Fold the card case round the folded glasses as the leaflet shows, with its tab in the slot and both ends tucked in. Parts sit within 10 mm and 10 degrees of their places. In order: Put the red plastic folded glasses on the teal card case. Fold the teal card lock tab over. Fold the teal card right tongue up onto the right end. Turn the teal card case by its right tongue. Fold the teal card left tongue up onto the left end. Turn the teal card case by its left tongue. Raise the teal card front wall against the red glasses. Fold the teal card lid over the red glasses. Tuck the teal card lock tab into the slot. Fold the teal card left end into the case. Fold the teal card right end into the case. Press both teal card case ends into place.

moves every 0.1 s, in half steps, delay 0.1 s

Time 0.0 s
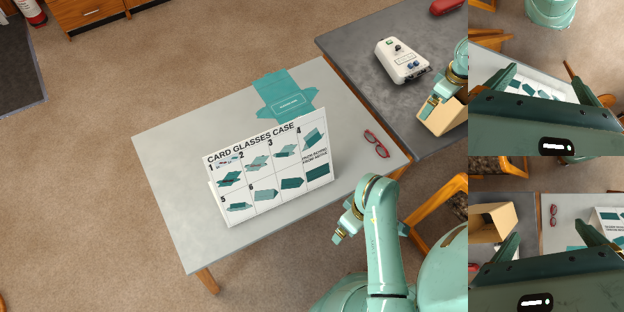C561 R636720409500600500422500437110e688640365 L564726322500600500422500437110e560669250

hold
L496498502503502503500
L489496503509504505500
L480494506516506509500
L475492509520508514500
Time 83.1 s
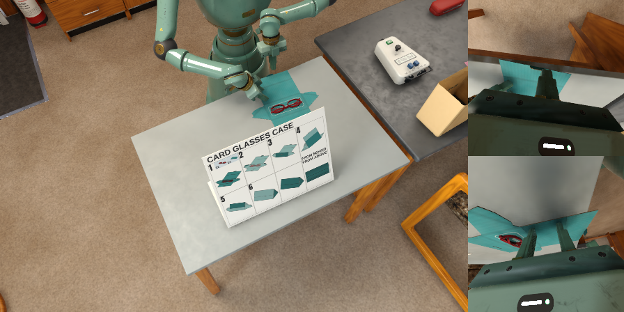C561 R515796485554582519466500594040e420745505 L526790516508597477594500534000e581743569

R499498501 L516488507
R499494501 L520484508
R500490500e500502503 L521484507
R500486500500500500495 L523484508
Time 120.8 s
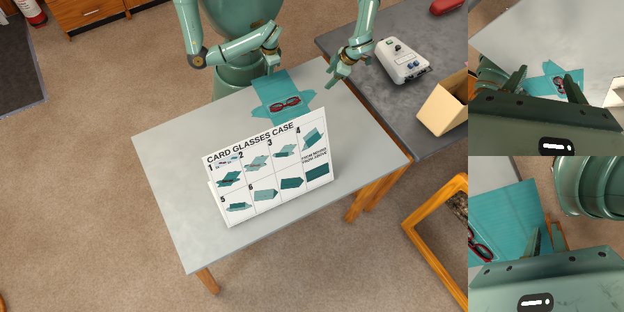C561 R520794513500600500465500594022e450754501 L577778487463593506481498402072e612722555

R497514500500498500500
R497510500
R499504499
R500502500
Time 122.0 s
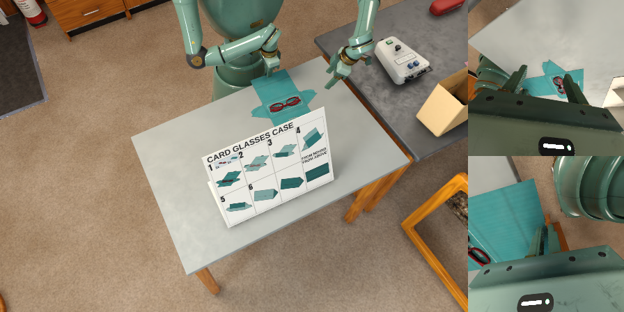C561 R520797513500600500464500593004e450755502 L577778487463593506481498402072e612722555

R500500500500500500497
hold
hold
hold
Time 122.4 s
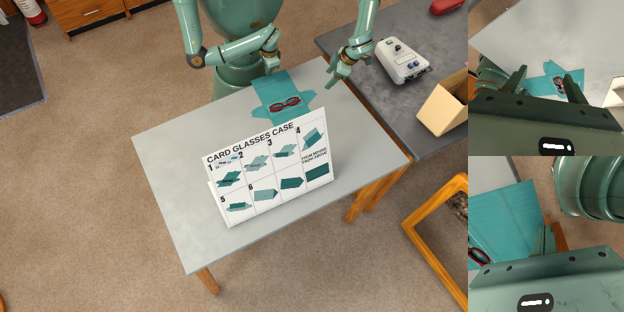C561 R520797513500600500464500593000e450755502 L577778487463593506481498402072e612722555

R493498499500496500500
R487498496500490500500
R480498495500486500500
R474498495500482500500
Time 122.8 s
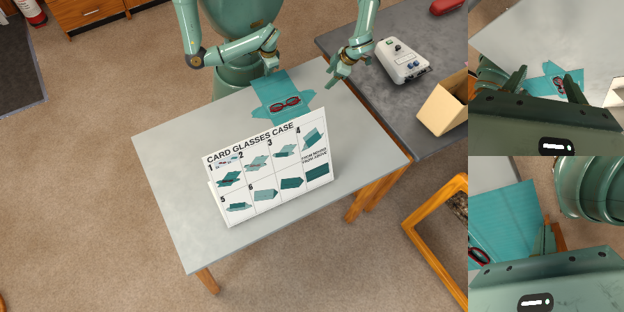C561 R518797512500600500460500591000e447754500 L577778487463593506481498402072e612722555

R472500492500480500500
R473500491500478500500
R473500491500478500500
R474498489500480500500
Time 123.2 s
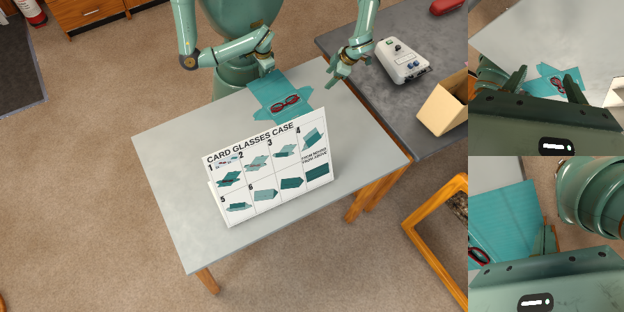C561 R512797511500600500446500584000e441753498 L577778487463593506481498402072e612722555

R476500488500480500500
R476500488500480500500
R473500488500480500500e472494495
R473500491500478500500
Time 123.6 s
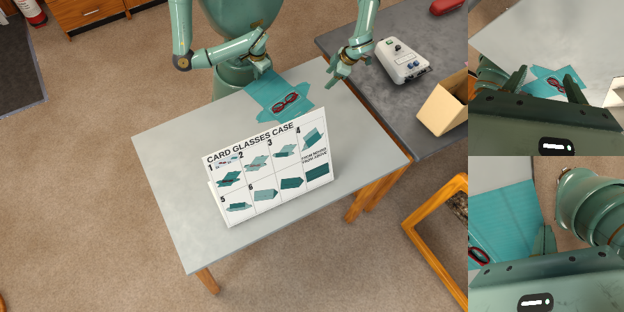C561 R507797508500600500433500575000e435751496 L577778487463593506481498402072e612722555

R473500499500480500500
R473500505500480500500
R472500509500480500500
R471500511500480500500
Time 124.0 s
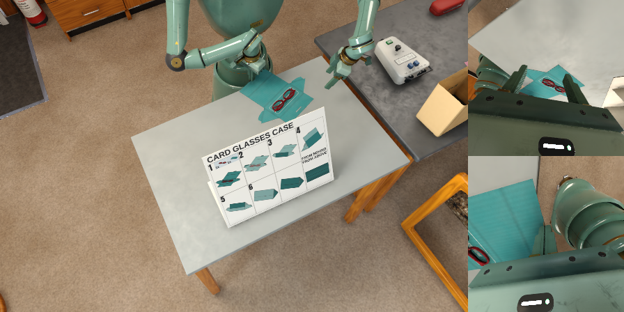C561 R501797508500600500422501563000e429749495 L577778487463593506481498402072e612722555

R473498511500480500500
R475498509500480500500
R480500506501486501500
R487500505501490501500
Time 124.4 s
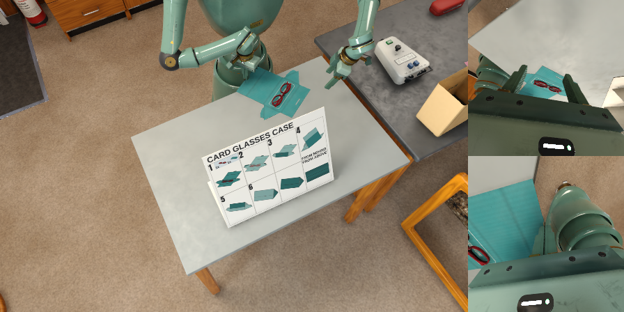C561 R495797510500600499414501551000e424748495 L577778487463593506481498402072e612722555

hold
hold
hold
R500498500500500500516
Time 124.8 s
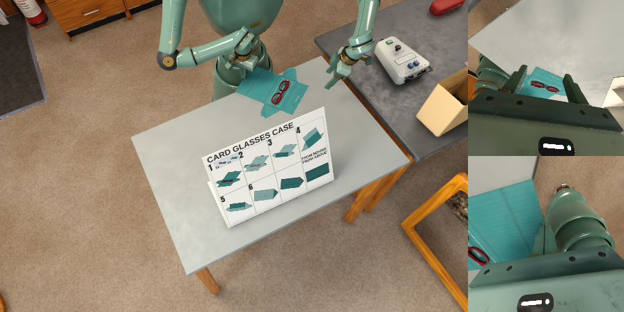C561 R494797510500600500412500548000e424748495 L577778487463593506481498402072e612722555

hold
hold
R499500501
hold
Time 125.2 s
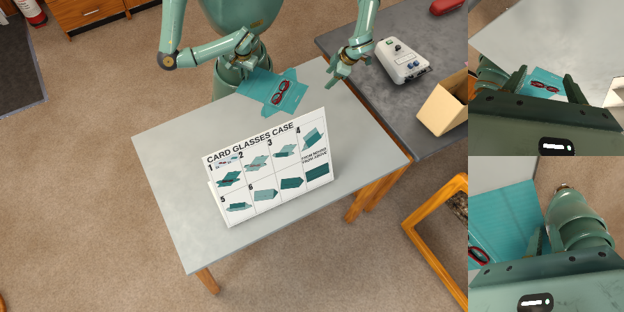C561 R494797510500600500412500548016e424747495 L577778487463593506481498402072e612722555

hold
hold
R500494500 L493500507497496500538
R500488500 L485502513493490499500
R500480500 L478504520490482499500
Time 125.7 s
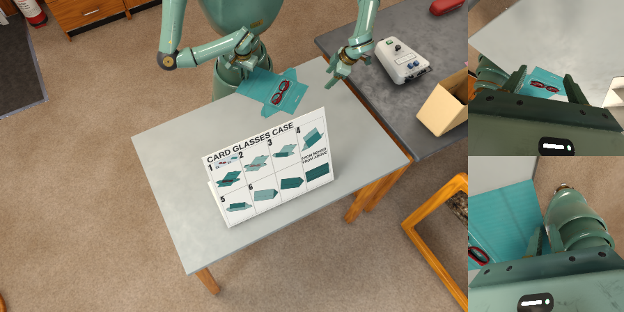C561 R494796510500600500412500548016e424747494 L575779488463593502484496401110e613723558

R501476501499500499494 L472504526487478499500
R508478500504504496500 L471504530487478499500
R517482497508506491496 L470504532486478498500
R530488495512512487500 L471504530486478498500
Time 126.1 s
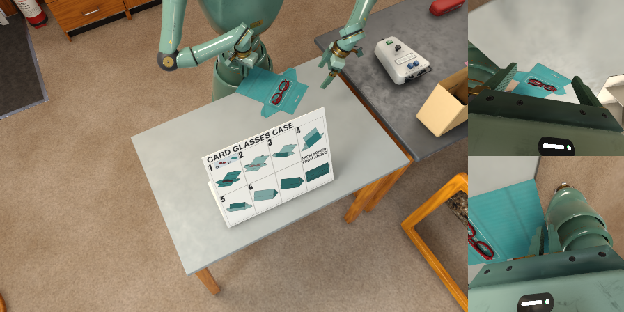C561 R496791510503600503414502550005e424746492 L569780494466593486501486401110e616726569

R538492495518516484497e500506508 L473502532487476499500
R542494493521516481500 L473502532487476499500
R542494493519516480500 L470502532487478499500
R542494493519518480500 L470502532489478497500
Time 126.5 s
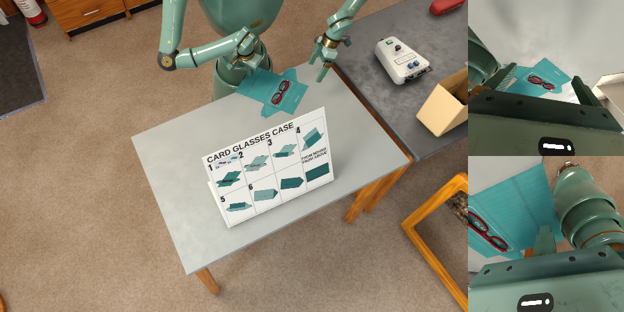C561 R504790508515598514420504559000e424747494 L564780500470592473516477404110e617728579

R542494490519518480500 L470502532487478496500
R542492490519518480500 L471500530486478498500
R544492492519518480500 L474500530487478499500
R545494490519518480500 L473502532487478499500
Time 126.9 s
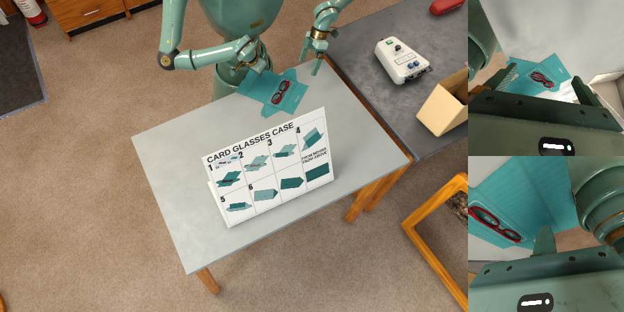C561 R514788506534590526430505572000e424749496 L557780508479588458533466412110e615732587

R544494489519518480500 L473504532486478498500
R542492490519516480500 L474506528489480497500
R544492492519516480500 L478508520491484497500
R545494490519518480500e513516527 L482514508496490499500
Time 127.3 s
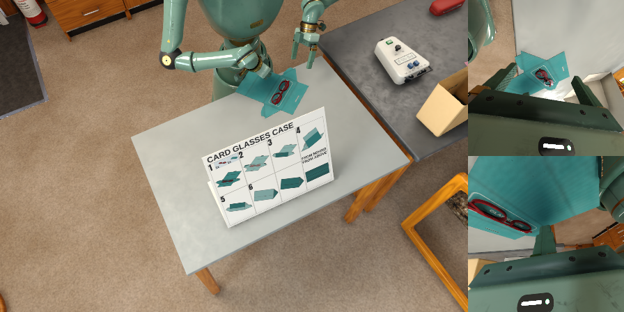C561 R523787504548581533439504579000e426751499 L552781513486585449544459420110e609739594

R544496489518518481500 L486520498
R545500502514512485500 L487522493
R547506511507506493500 L486522492
R547510520503504497500 L484520493
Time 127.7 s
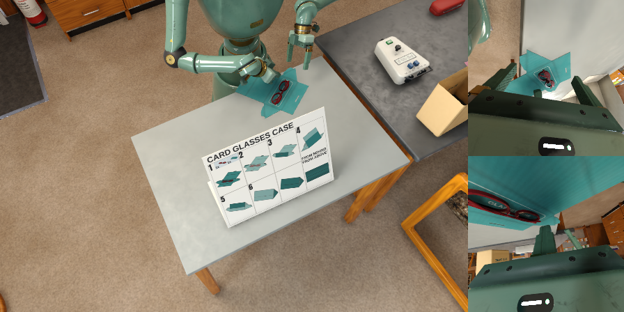C561 R533787504561570537448500586000e431754504 L549786513488584448547458422110e606742593

R549512524 L487518493
R549514527 L490514496
R545516526 L493510496
R532518519e532510522
